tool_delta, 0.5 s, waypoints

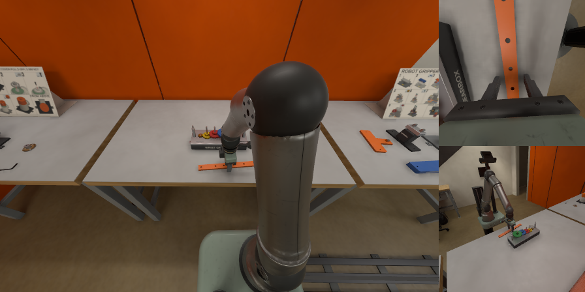R 44 600 408, 0 100 0, 9 0 -100, 52. Camera 615, 0 75 66, 100 0 0

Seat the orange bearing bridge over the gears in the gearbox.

R500499497500500500449
